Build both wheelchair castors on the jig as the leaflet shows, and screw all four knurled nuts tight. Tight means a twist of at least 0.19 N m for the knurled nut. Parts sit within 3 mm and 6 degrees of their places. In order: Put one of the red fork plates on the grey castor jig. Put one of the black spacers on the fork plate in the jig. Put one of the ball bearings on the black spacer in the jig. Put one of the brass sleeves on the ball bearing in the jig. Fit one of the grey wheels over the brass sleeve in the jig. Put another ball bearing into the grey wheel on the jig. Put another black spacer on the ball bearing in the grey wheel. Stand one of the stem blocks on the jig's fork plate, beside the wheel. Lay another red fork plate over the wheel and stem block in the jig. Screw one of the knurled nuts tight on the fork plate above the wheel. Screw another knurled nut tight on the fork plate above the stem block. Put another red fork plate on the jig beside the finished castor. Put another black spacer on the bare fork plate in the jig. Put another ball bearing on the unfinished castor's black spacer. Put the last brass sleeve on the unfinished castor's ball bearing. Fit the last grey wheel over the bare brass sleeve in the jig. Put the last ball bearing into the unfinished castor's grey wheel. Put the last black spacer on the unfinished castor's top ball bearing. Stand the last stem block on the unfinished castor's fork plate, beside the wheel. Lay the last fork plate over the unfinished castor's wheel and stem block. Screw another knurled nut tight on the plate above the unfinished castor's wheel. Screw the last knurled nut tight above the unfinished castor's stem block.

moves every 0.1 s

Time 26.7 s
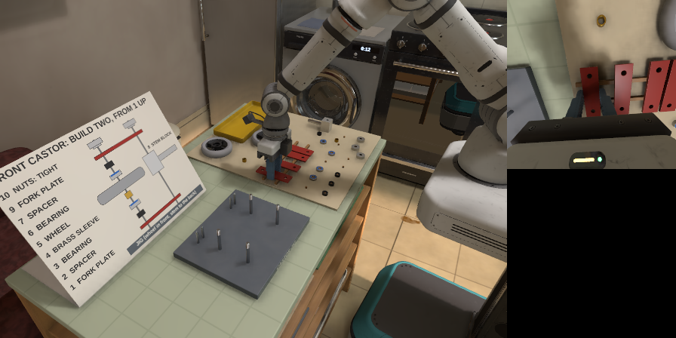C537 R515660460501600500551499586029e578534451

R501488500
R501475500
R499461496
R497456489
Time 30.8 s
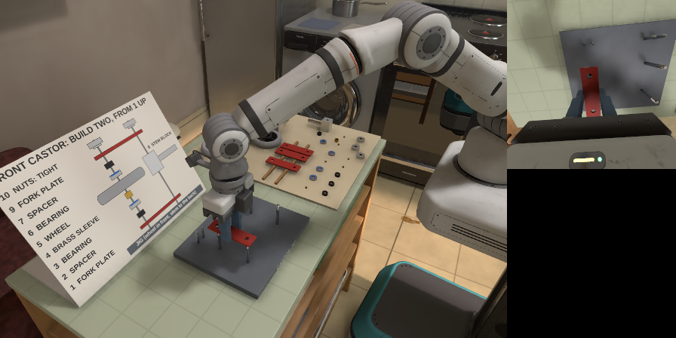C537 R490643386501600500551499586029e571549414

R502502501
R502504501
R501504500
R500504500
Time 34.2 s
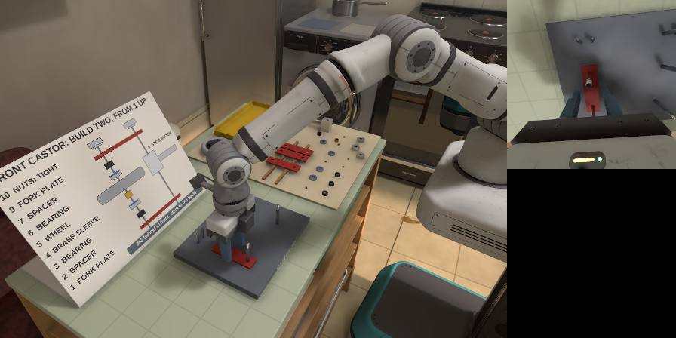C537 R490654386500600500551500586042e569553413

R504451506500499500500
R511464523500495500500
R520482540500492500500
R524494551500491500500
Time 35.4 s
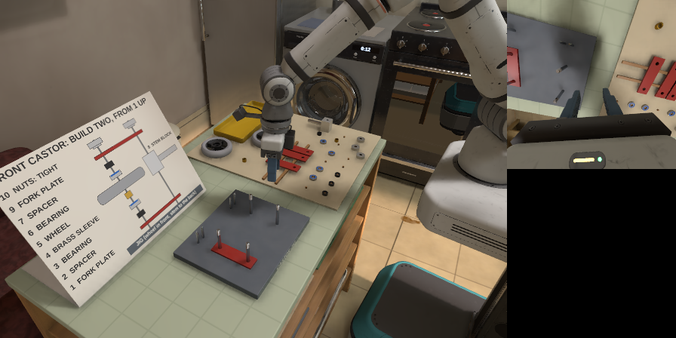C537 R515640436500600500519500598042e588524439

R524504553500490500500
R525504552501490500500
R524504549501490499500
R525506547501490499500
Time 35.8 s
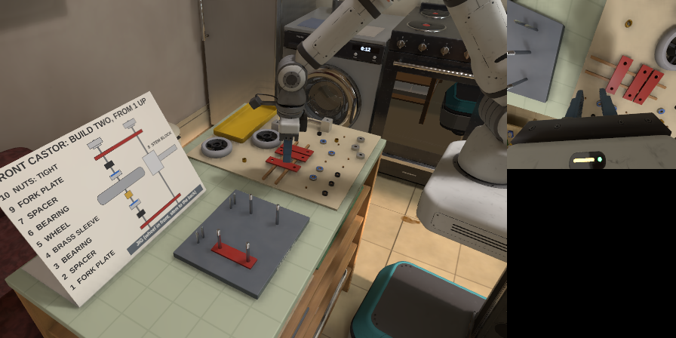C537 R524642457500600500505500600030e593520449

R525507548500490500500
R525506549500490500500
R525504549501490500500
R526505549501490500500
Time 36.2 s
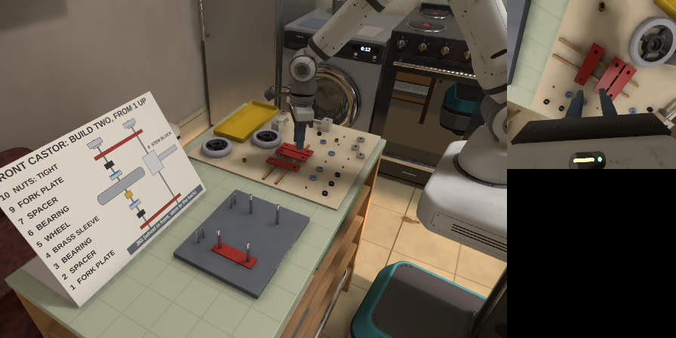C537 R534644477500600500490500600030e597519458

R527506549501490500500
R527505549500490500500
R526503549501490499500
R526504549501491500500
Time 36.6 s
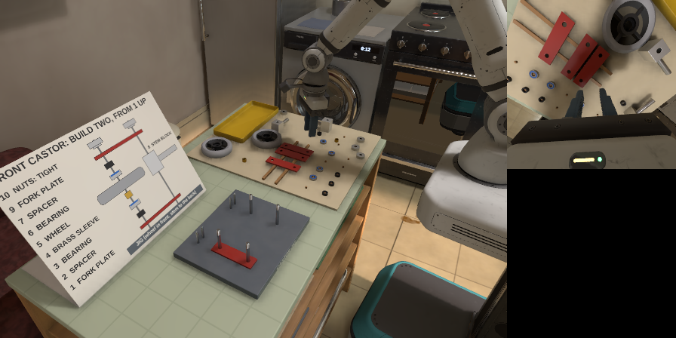C537 R545646497500600500476500597030e601519468

R525507547501491500500
R523511541500493500500
R519512535
R513510526
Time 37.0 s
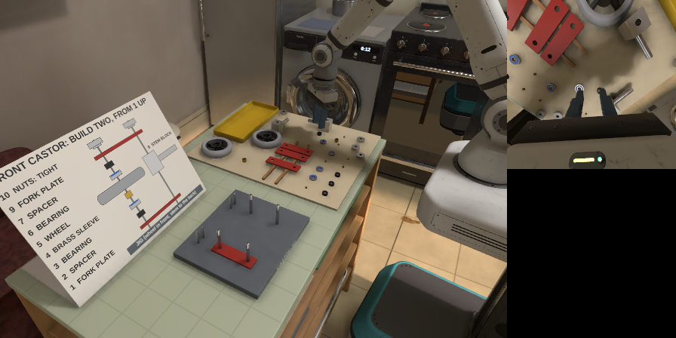C537 R554650514499600500467500594030e603521478

R508506518
R503503509
hold
hold
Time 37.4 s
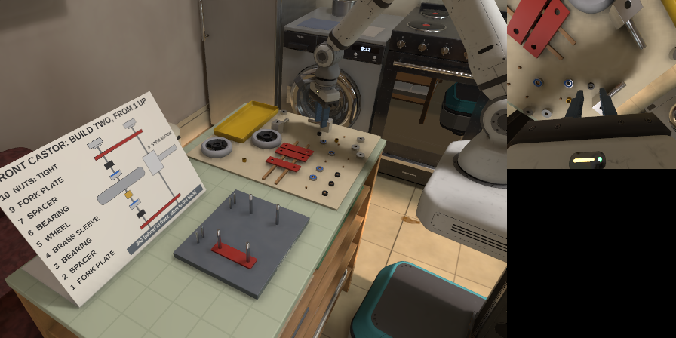C537 R556652519500600500467500594030e603522481

hold
hold
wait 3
R500504500
R500511499
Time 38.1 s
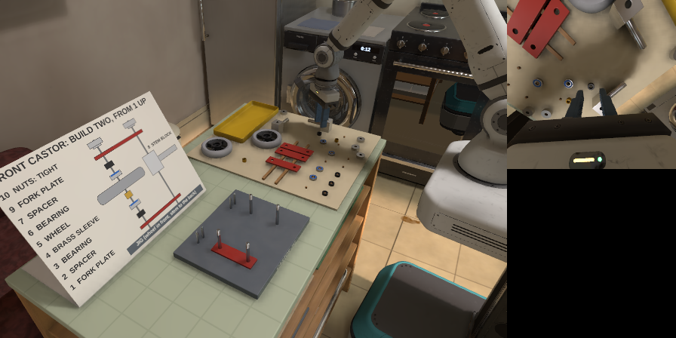C537 R556653519500600500467500594030e603523481

R500517499
R500519499
R500517500
R500514499
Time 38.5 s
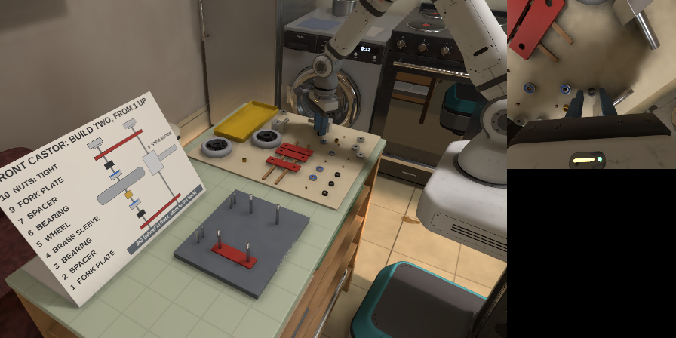C537 R556660519500600500467500594030e600526484

R500509500501500500477
hold
hold
hold
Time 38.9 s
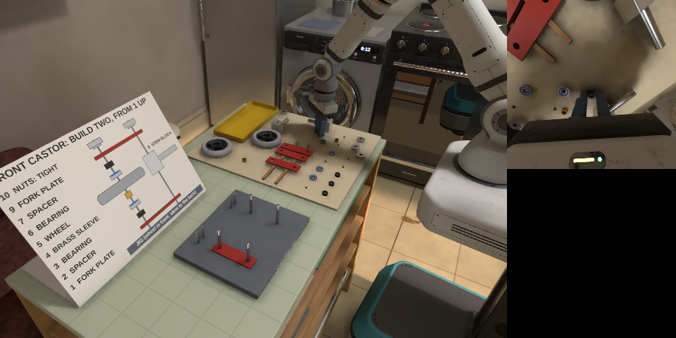C537 R556662519500600501467499594015e599527484

hold
hold
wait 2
R499488498
R498475497500502500500
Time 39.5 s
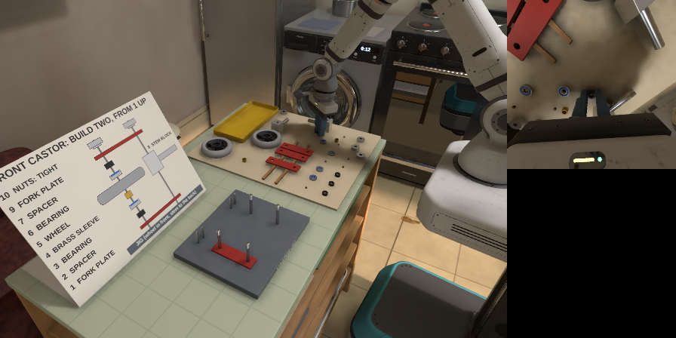C537 R556661519500600501467499594015e599527484

R497460493500505500500
R495455488500508500500
R490458477500510500500
R485468465499512499500
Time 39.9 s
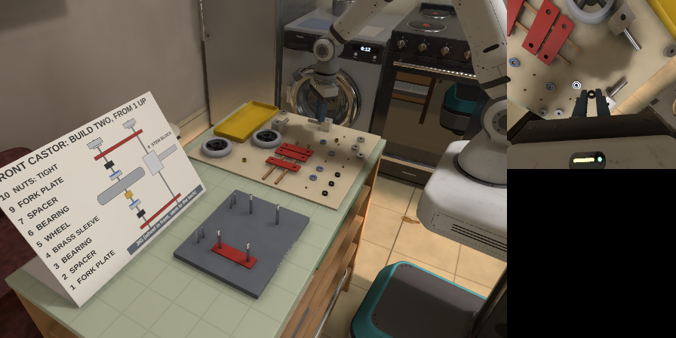C537 R554644513499600501477499597015e606518475

R480481455499511499500
R478492449499510500500
R479498448500509500500
R480500449500508500500
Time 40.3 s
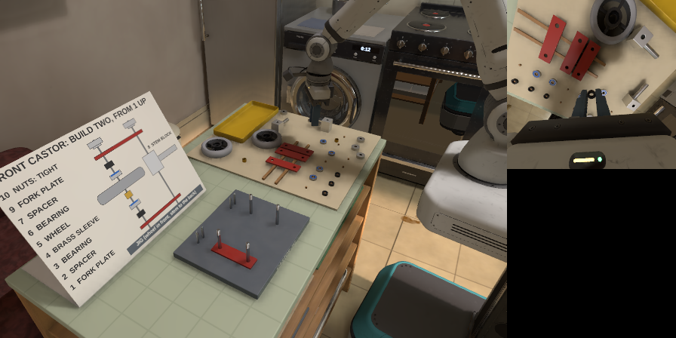C537 R546639494501600501492499600015e605515464

R480500449499508501500
R479500448499509501500
R477501448499509500500
R475502447500508500500
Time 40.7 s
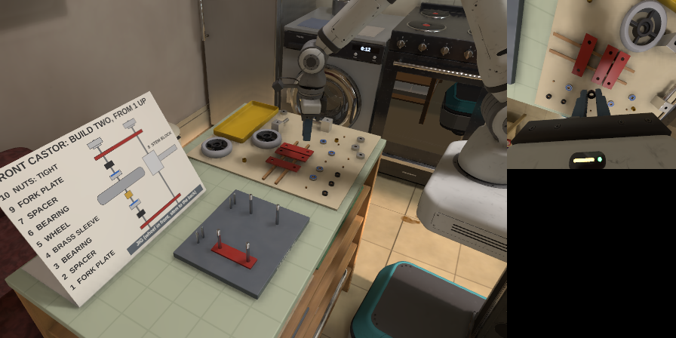C537 R537639473500600501504499600015e602515455

R475501447500508500500
R477500447499509501500
R478500450499509501500
R479501452499509500500
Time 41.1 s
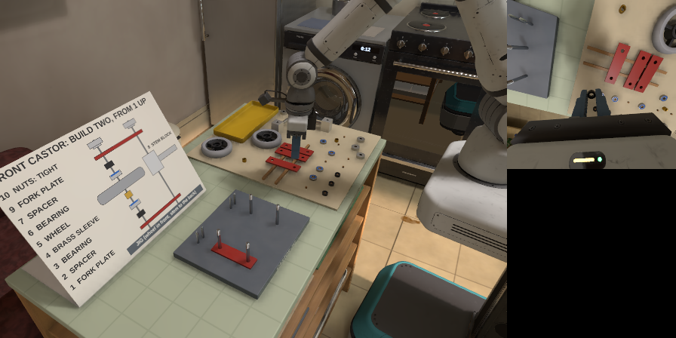C537 R528639451500600501516499599015e596518446

R480501451499508500500
R480500449500508500500
R479499449500509500500
R477499449500509500500
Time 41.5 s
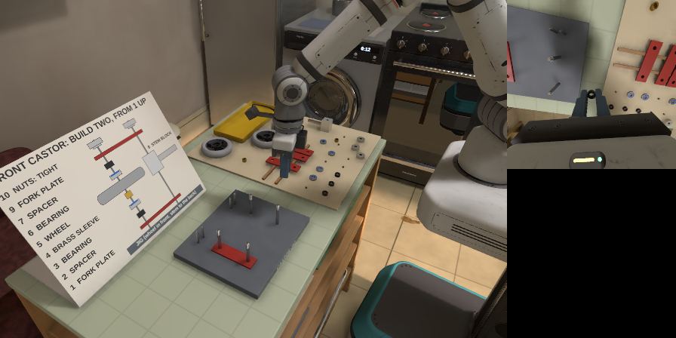C537 R520639431501600501528499596015e591522436

R477499450499509501500
R478499450499508501500
R477500449499508501500
R476501448500508500500
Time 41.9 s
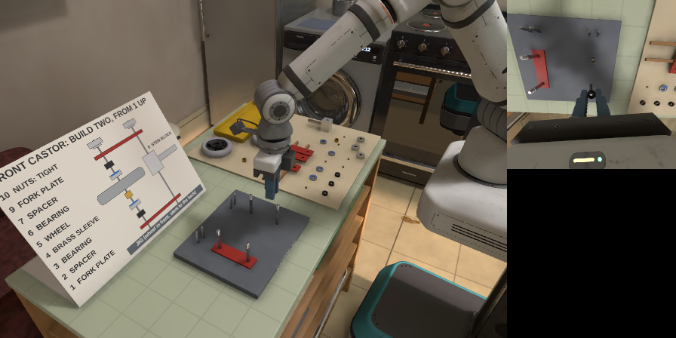C537 R510639410500600501539499592015e585528427

R476501447500509500500
R478501449499508500500
R481504455499506500500
R484507462499504500500
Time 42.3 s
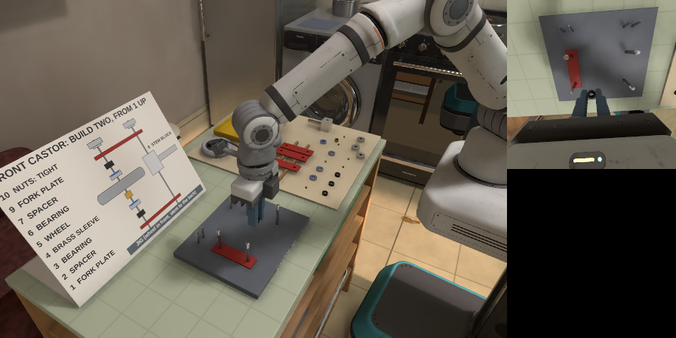C537 R502640389501600501549499587015e579537416

R488508473
R492507483
R496504492500500501500
hold
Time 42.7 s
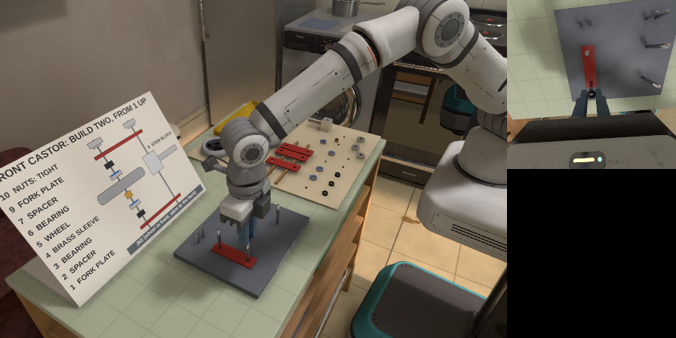C537 R498643381501600500551499586015e575543412

hold
hold
hold
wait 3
R500501500
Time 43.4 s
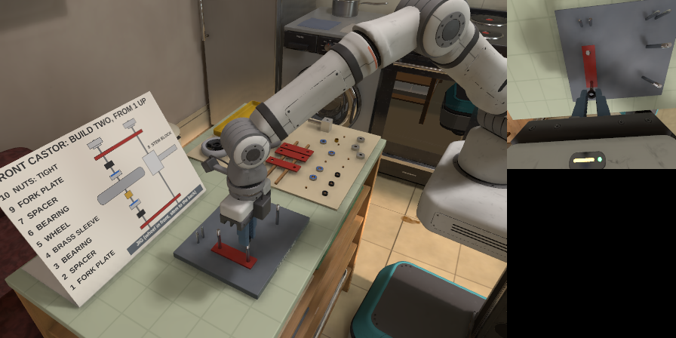C537 R498643381500600500551500586015e576543412

R501503500
R501504500
R501505500
R500505500
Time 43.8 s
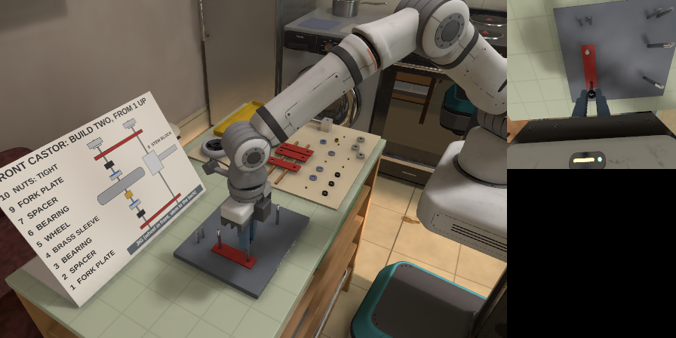C537 R498644381500600500551500586015e575544412

R500506500
R500504500
hold
hold
R500501500
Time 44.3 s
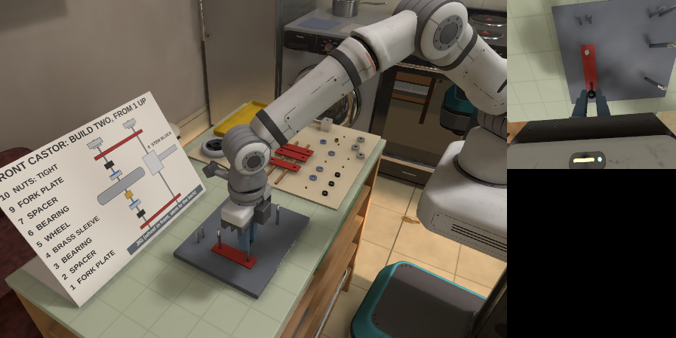C537 R498646381500600500551499586015e575544411

R500509500
R500517500
R500523500
R501524500
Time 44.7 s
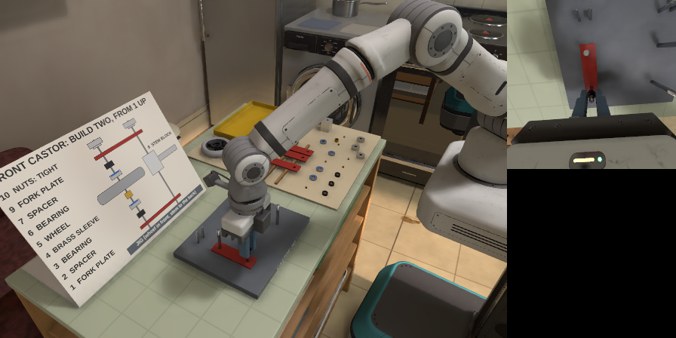C537 R498653381500600501551499586015e573547411

R501521500
R500516500
R500509500
hold
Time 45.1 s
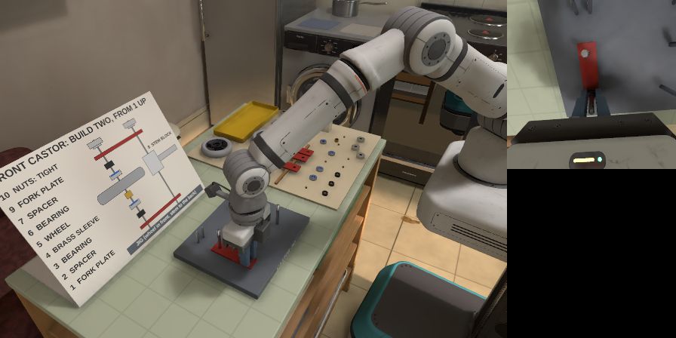C537 R498659381500600500551500586015e571550410

hold
R501500500500500500514
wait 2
R500500500
hold
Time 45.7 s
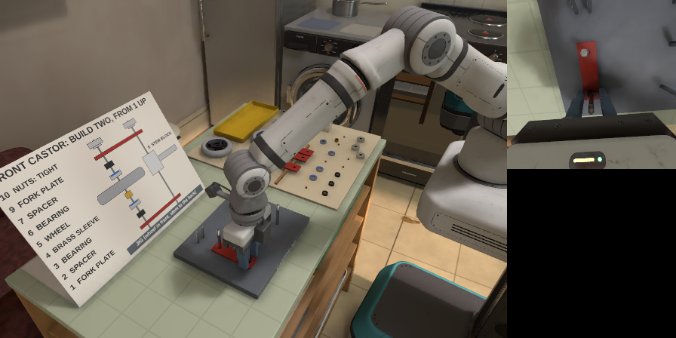C537 R498659381500600500551499586029e571550410

hold
R500492500
R500477501
R501462503
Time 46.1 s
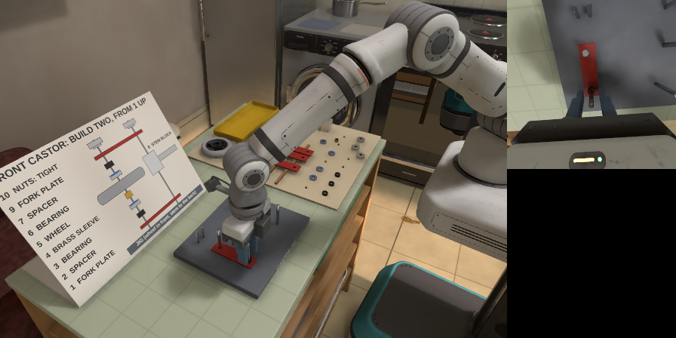C537 R498653381500600500551500586029e572548410

R502453506
R508459516
R519475531
R527491543
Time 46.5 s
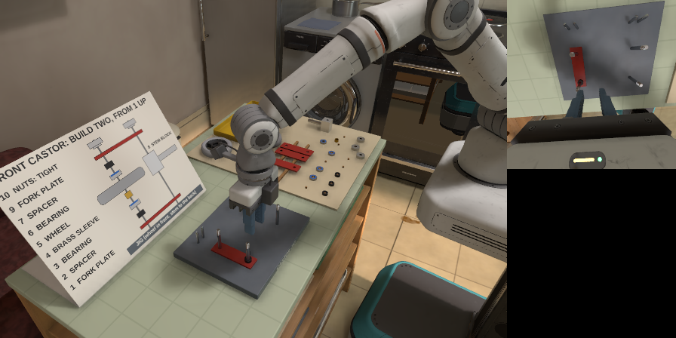C537 R503639390500600500551500586029e579537416

R529498546
R529500546
R530501547
R531501548
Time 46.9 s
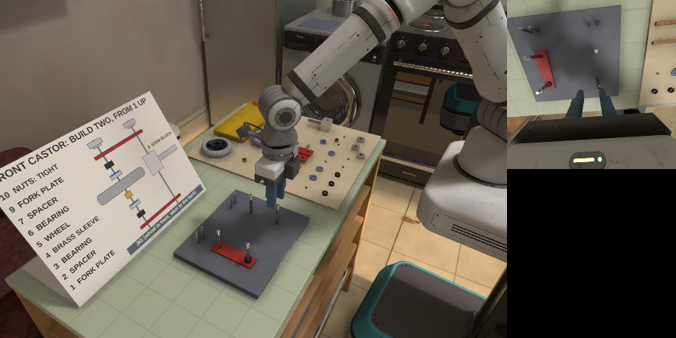C537 R515640409500600500551500586029e587526425

R530500547
R528502546
R526507545
R526511545500500499507
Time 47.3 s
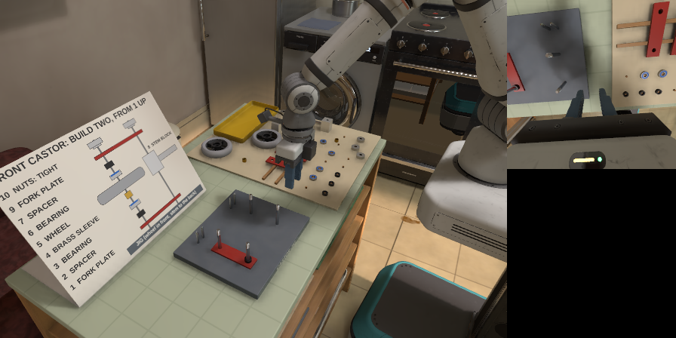C537 R526642428500600500551500586029e594520435

R526511546
R526512547
R527513546501500500500
R526513542
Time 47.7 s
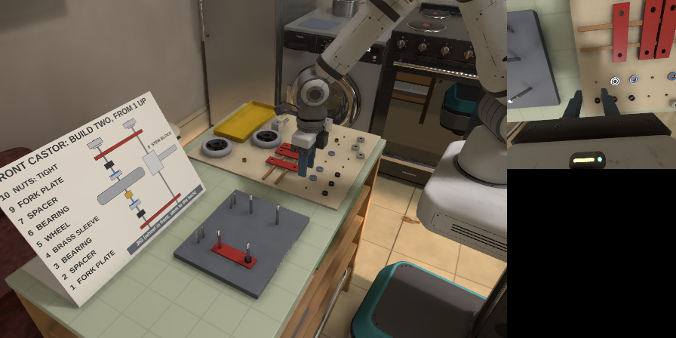C537 R537647447500600500551500586036e597517443

R522512537
R516510529
R511508520
R507505511
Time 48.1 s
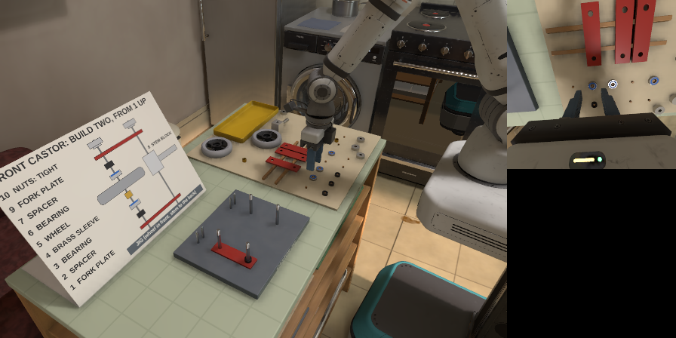C537 R543651458500600500551500586036e598517449

hold
hold
hold
hold
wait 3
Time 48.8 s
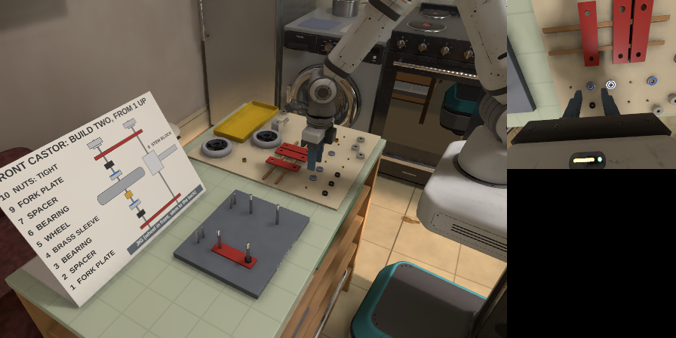C537 R543651458501600500551499586036e598517450

R500504499
R500512498
R500519498
R500521499
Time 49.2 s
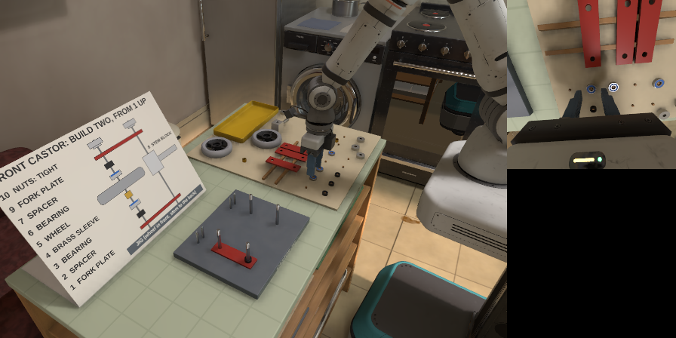C537 R543656458501600500551499586036e595519450

R500519499
R500515499
R500510500500500500475
hold
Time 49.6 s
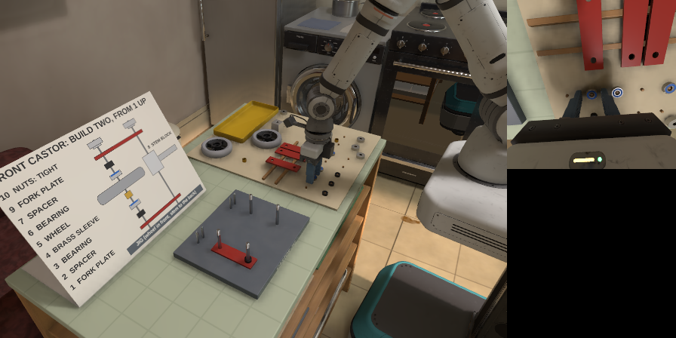C537 R543662458501600500551499586035e590523451

hold
hold
hold
hold
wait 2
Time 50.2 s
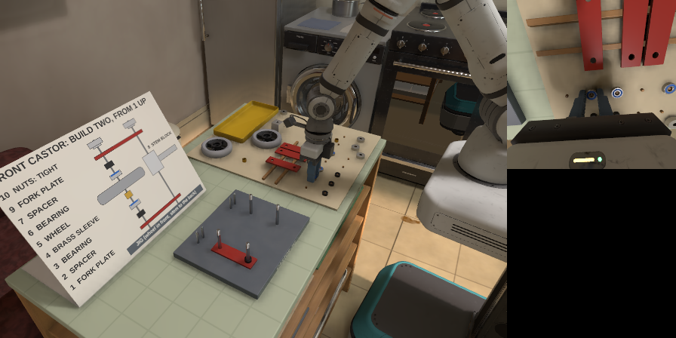C537 R543662458501600500551499586021e590523451

R500488500
R499475500
R497461496
R494455489
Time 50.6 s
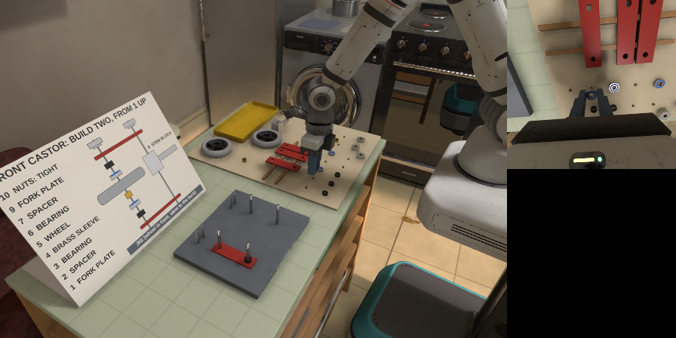C537 R543653457500600500551499586021e596518450

R487458478
R481468468
R474482459
R471493454
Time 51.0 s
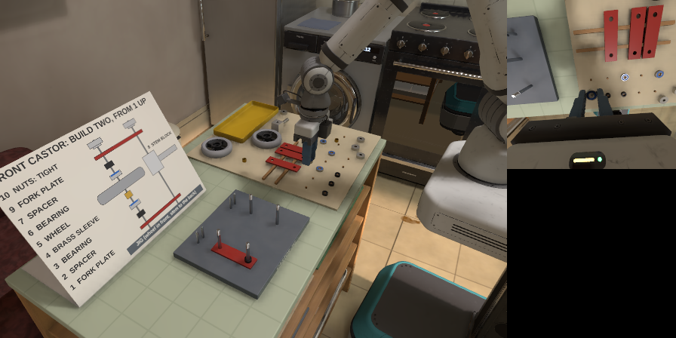C537 R536639445501600501551499586021e601515443

R471499452
R471499453
R473498453
R474499452
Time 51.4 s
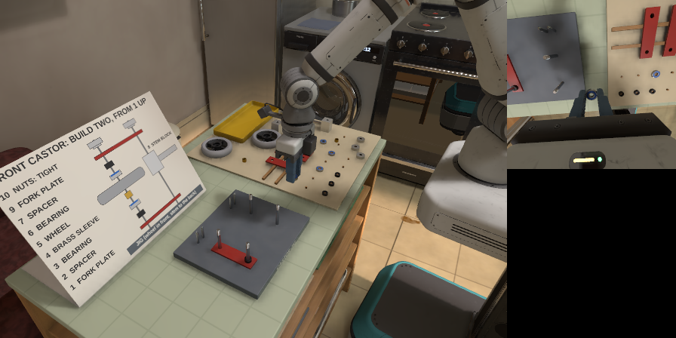C537 R524639426501600501551499586021e594520434

R475501451
R474502452
R473503452
R472502452
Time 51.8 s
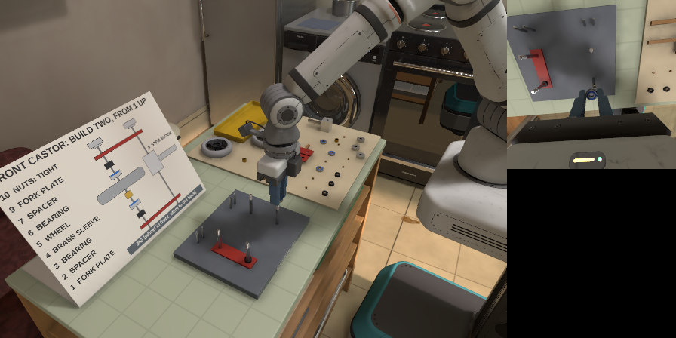C537 R514639406501600501551499586021e587527425

R471502453
R472501456
R475504462
R480507469
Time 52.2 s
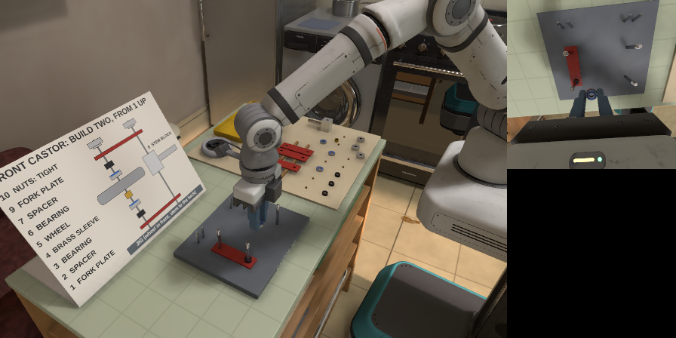C537 R503640388501600501551499586021e579537416

R486508477
R491506485
R495503492
hold
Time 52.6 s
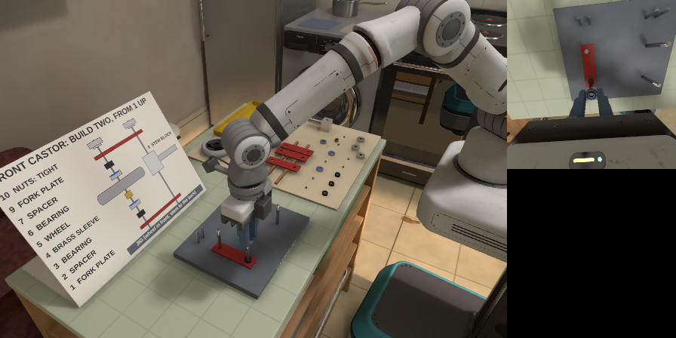C537 R498643381501600501551499586021e576543412

hold
hold
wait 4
R500501500
R500503501
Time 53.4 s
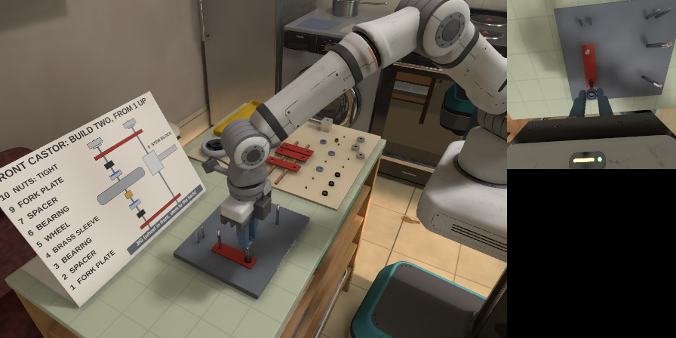C537 R498643381501600500551499586021e576543412

R499504501
R499504500
R500504500
R501505500
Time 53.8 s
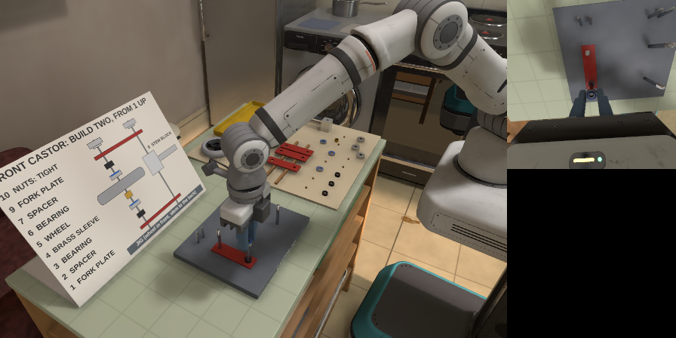C537 R498645381501600500551499586021e575544412

R500504500
hold
hold
R501499500
hold
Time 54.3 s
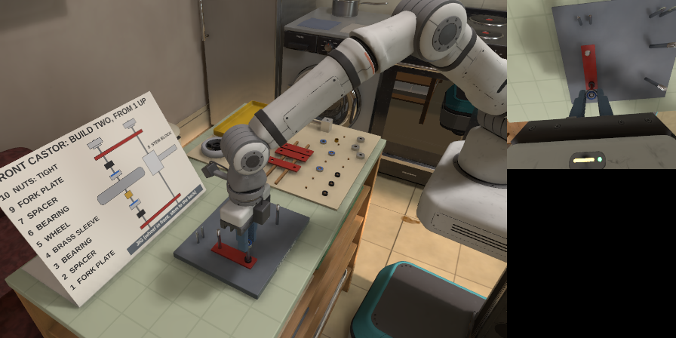C537 R498646381501600500551499586021e575545411

R500504500
R500511500
R500518500
R500520500
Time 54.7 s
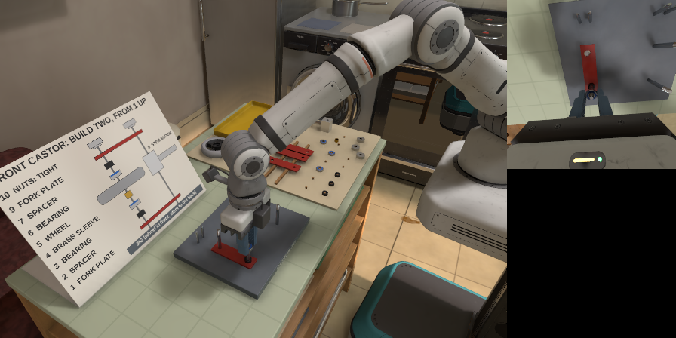C537 R498650381501600500551499586021e574546411

R500519500
R500515500
R500510500
hold
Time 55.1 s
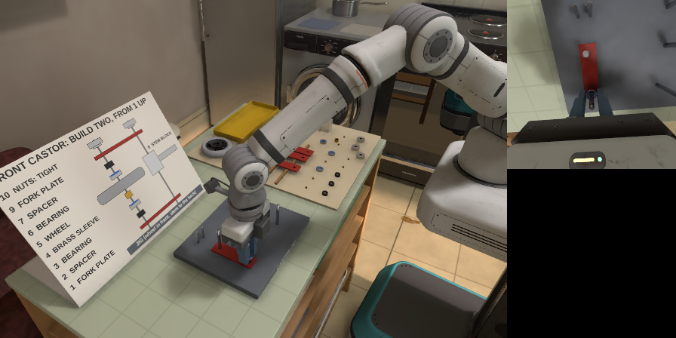C537 R498656381501600500551499586021e572549410

hold
hold
R500500500500500500514
R500500500500500500513
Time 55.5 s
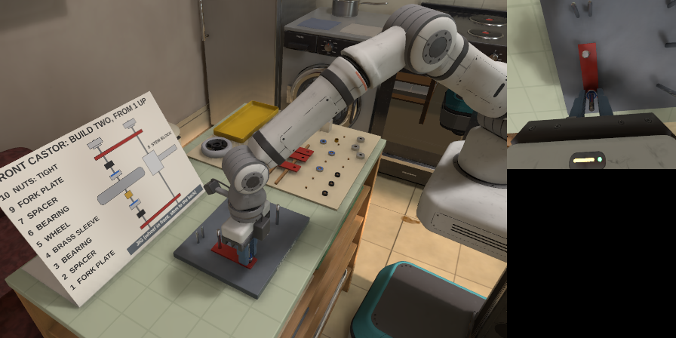C537 R498657381501600500551499586021e572550410

hold
hold
hold
hold
R501490501
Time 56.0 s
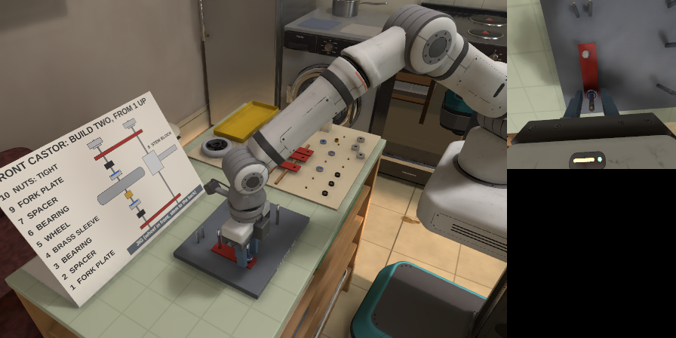C537 R498657381501600500551499586034e572550410

R501475501
R500462507
R498458516
R498466530
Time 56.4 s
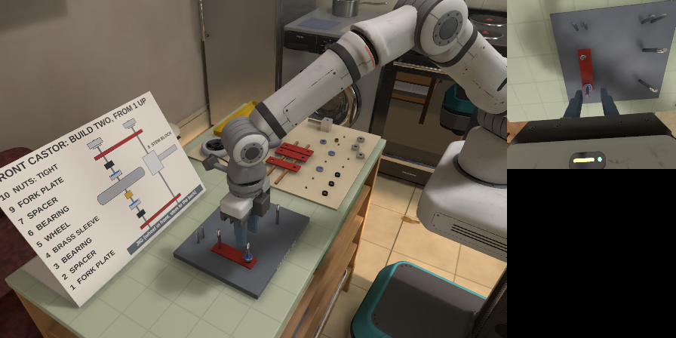C537 R498642385500600500551500586034e575543413

R498481544
R498494554
R497499557
R499500558
